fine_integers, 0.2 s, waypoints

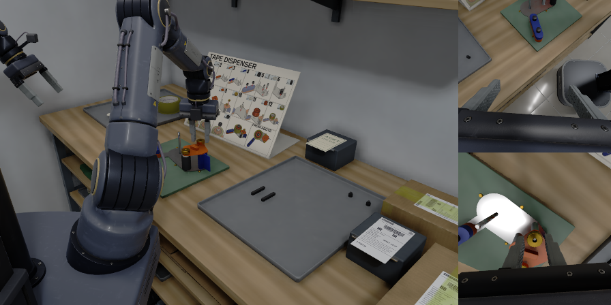R 518 -288 96, 0 0 -100, -14 -99 0, 32. L 538 172 225, -2 -57 -82, -100 4 0, 110. Base. Camera -522 -411 607, 88 3 -47, 3 -100 0
51813,-28771,9639,31321,-2252,-52,3242,53801,17222,22509,18343,-19012,5794,11000,0,0,0

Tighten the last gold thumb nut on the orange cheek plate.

51834,-28749,9573,30978,5113,-60,3242,53807,17234,22498,18348,-19018,5786,11000,-1,-6,-3
